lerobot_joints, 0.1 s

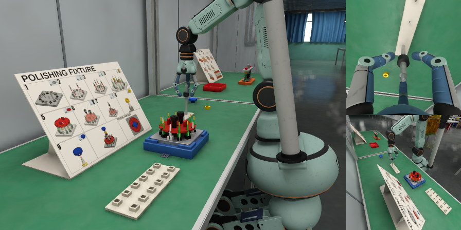R joints 8 -10 120 2 57 8, 333 -41 113, 0 0 -100, 96 -29 0, 43, tips 0 -29 146, 26 15 147, -26 15 146. Torso joints 102. Base. Camera -66 1028 347, 38 -88 -29, -92 -40 0
{"j1.pos": 7.6, "j2.pos": -9.9, "j3.pos": 120.1, "j4.pos": 2.0, "j5.pos": 57.3, "j6.pos": 8.5, "grip.pos": 30, "thumb_x.pos": 0.0, "thumb_y.pos": -29.4, "thumb_z.pos": 146.3, "index_x.pos": 25.7, "index_y.pos": 14.9, "index_z.pos": 146.5, "middle_x.pos": -25.9, "middle_y.pos": 14.6, "middle_z.pos": 146.3, "t1.pos": 102.0, "forward.pos": 0.0, "left.pos": 0.0, "turn_left.pos": 0.0}

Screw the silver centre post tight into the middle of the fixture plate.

{"j1.pos": 7.6, "j2.pos": -9.9, "j3.pos": 120.0, "j4.pos": 2.0, "j5.pos": 57.4, "j6.pos": 8.5, "grip.pos": 25, "thumb_x.pos": 0.0, "thumb_y.pos": -25.5, "thumb_z.pos": 146.3, "index_x.pos": 21.7, "index_y.pos": 13.0, "index_z.pos": 146.5, "middle_x.pos": -22.0, "middle_y.pos": 12.7, "middle_z.pos": 146.3, "t1.pos": 102.0, "forward.pos": -0.1, "left.pos": 0.2, "turn_left.pos": 0.0}
